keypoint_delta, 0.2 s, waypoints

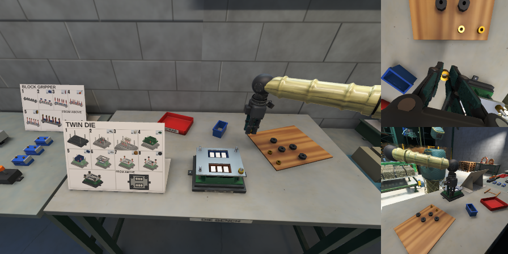R 295 508 632, 0 100 -1, -3 -1 -100, 17. Base. Camera 659, 0 62 79, 100 0 0

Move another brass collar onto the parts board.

R547532516499500498499500508 B501500500
